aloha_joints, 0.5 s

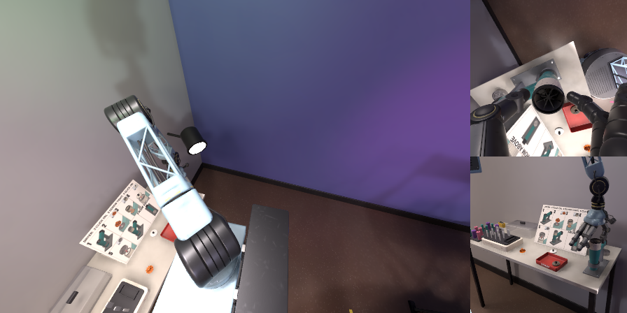R joints 39 67 -13 98 38 20 132, 486 -484 182, 0 0 -100, -85 53 0, 70, tips 0 -48 175, 30 124 157, 0 45 177, -30 125 157. Torso joints 883. Camera -42 125 1234, 15 -67 -73, -98 -21 0
[0.674, 1.165, -0.225, 1.707, 0.655, 0.348, 2.308, 0.46, 0.000, -0.048, 0.175, 0.030, 0.124, 0.157, 0.000, 0.045, 0.177, -0.030, 0.125, 0.157, 0.883]

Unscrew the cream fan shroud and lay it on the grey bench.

[0.678, 1.164, -0.221, 1.711, 0.657, 0.340, 2.304, 0.26, 0.000, -0.032, 0.165, 0.030, 0.123, 0.158, 0.000, 0.031, 0.166, -0.030, 0.123, 0.158, 0.883]
